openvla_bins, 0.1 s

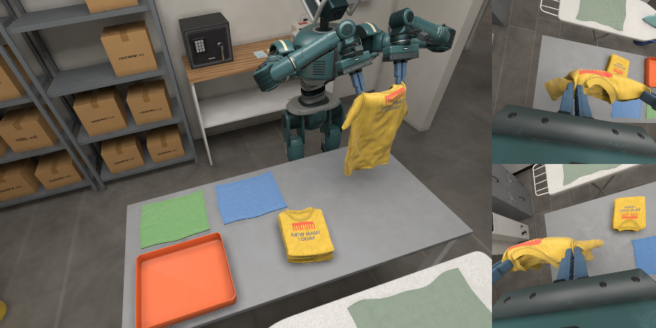R 408 -262 999, 35 90 24, -92 38 -9, 4. L 563 -303 1023, 9 97 20, -99 12 -12, 5. Base. Camera 1818, -9 -73 -68

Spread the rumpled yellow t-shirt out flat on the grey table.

128 128 128 128 128 128 14 128 128 128 128 128 128 16 119 128 128
